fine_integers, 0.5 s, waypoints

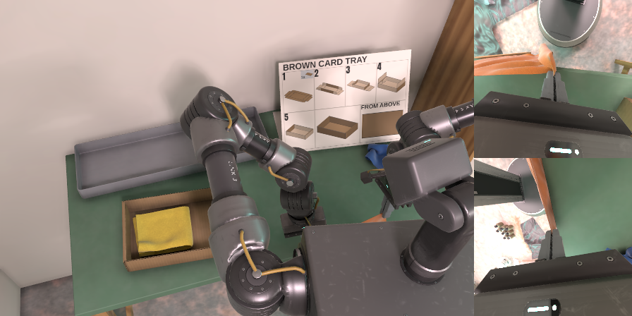R 389 -128 100, -20 7 -98, 96 21 -18, 2. L 328 92 70, -12 -21 -97, -5 98 -20, 2. Base. Camera -242 295 1203, 61 -2 -79, -6 -100 -2
38930,-12832,10004,-18562,-22820,1123,161,32751,9237,6998,575,-30003,3101,185,0,0,0

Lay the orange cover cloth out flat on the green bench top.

48229,-10359,4811,-18506,-24062,-538,43,37037,9873,3506,1971,-30845,2863,536,-1,-1,0
